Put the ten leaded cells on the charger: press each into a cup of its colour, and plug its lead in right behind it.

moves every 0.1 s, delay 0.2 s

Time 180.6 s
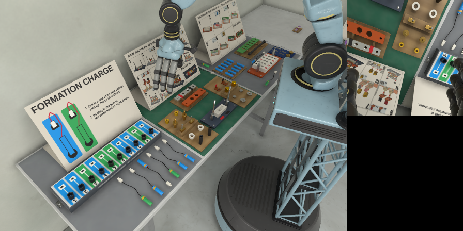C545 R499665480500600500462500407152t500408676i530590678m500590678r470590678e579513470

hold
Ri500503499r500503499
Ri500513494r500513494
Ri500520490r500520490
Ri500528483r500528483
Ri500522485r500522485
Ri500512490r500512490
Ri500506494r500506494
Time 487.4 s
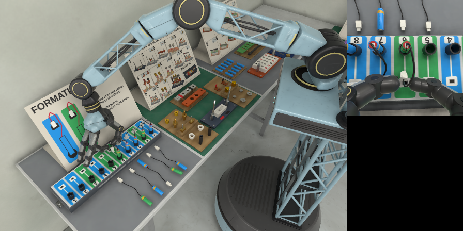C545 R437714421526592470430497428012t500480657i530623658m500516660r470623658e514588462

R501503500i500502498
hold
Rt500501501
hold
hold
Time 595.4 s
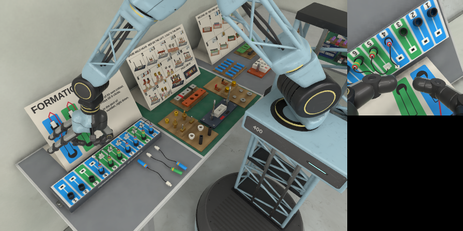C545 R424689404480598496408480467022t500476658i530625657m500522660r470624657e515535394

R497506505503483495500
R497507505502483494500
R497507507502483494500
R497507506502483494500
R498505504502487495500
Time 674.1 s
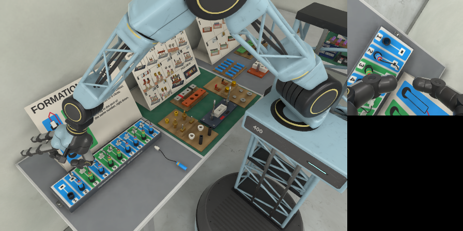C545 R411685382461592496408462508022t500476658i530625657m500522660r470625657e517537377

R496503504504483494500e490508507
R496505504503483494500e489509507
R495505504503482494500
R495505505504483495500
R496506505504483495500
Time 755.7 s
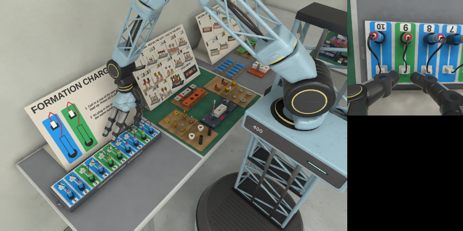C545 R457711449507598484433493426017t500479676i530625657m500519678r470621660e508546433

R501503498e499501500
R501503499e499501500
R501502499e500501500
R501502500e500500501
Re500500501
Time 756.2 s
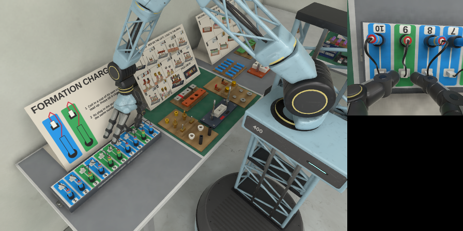C545 R457713448507598484433493426016t500479676i530625657m500519678r470621660e508546433

hold
hold
hold
R500500499
R500500498
hold
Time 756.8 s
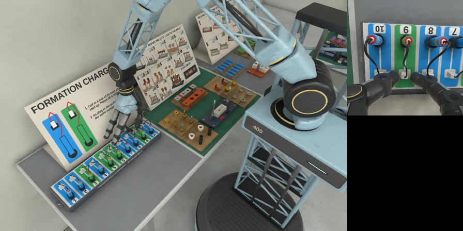C545 R458713448507598484433493426017t500479676i530625657m500519678r470622660e508547433

Rm500501501
hold
hold
Rt500503501m500497500
Rt500511499m500491498
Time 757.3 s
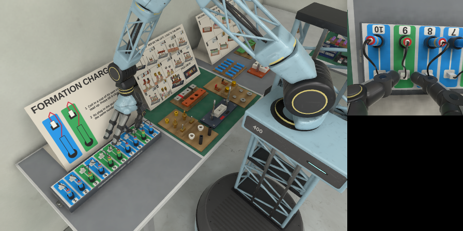C545 R458713448507598484433493426017t500479676i530625657m500519679r470621660e508546433

Rt500512498
Rt500513497m500491497
Rt500514496m500490496
Rt500514496m500489496
Rt500515495
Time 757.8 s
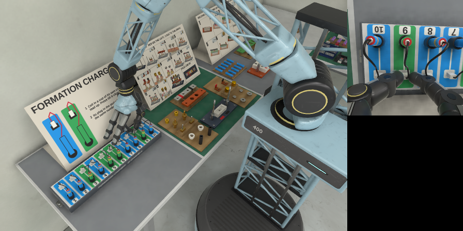C545 R458713448507598484433493426006t500487676i530625657m500516678r470621660e508546433

R500501499t500516494
Rt500518492
Rt500518490
hold
hold
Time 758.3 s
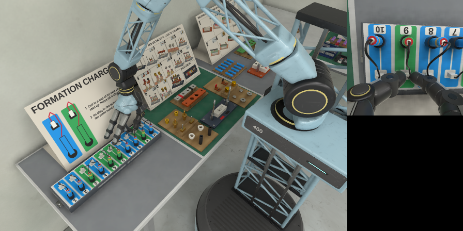C545 R458713448507598484433493426005t500490675i530625657m500519679r470621660e508546433

hold
hold
Rt500491502m500495499
Rt500485502m500497498
Rt500483502m500498498
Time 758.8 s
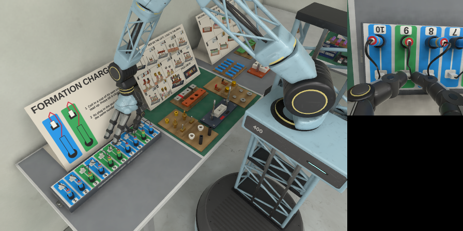C545 R458713448507598484433493426006t500490675i530625657m500520679r470622660e508546433

Rt500486501
Rt500496500
Rt500502500m500501500
Rm500500501r500503497
Rt500506500m500497501
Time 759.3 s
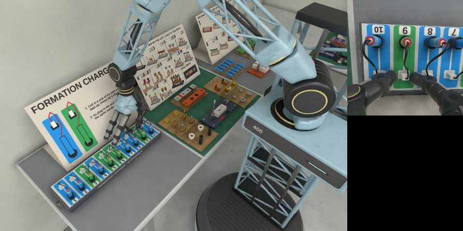C545 R458713448507598484433493426019t500475676i530625657m500517677r470621660e507547433

Rt500506500
Rt500506500m500496500
Rt500504498i500499501m500495498
Rt500508497i500495505m500488495r500501499
Rt500511496i500493506m500483493r500496503
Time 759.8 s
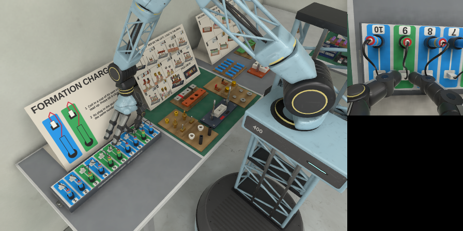C545 R458713448507598484433493426010t500482676i530625657m500515678r470621661e507547433

Rt500511496i500493506m500483493r500493505
Ri500492506m500483493r500493505
Ri500492506r500496503
Rt500509496i500492506m500485494r500499500
Ri500492505r500501499
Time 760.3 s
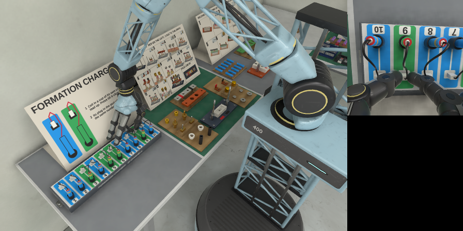C545 R458714448507598484433493426006t500483676i530615665m500513678r470607671e507547433

Rt500509497i500492505m500486495
Rt500508497i500493504r500503498
Ri500492504
Rm500487495
Rt500507497i500494503m500488495
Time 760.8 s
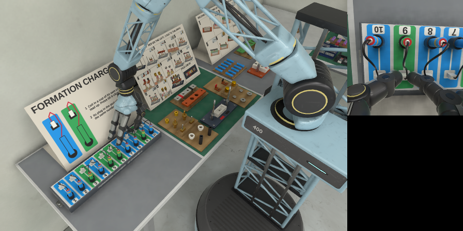C545 R458713448507598484433493426007t500483676i530603672m500513678r470604673e507547433

Ri500494503m500489496
Rt500506498m500490496
Ri500496502
R501502500
R501503500
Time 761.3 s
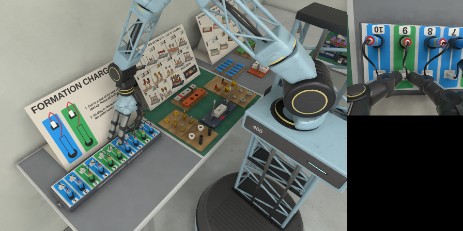C545 R458713448507598484433493426007t500483676i530596676m500513678r470605672e507547433

R501504500t500506498m500491497
R501505500
R501506500
hold
R500505500t500506498m500489496
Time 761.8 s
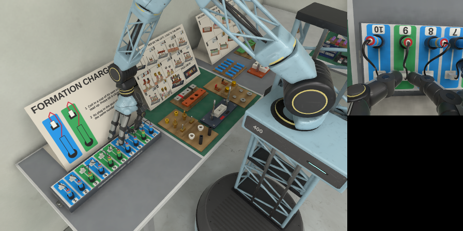C545 R458714448507598484433493426007t500484675i530595676m500514678r470605672e507547433

hold
hold
R500503500t500506498
R500502500m500488496
R500501500
R500499500
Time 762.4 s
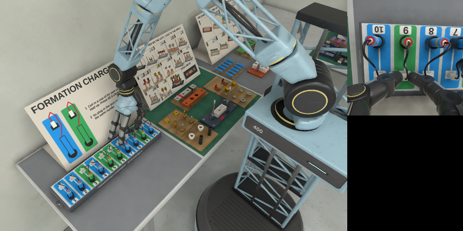C545 R458714448507598484433493426007t500484675i530595676m500514678r470605672e507547433

hold
R500498500
Rt500506498m500490496
Rm500491496
Rt500505499i500501499m500492497r500504497
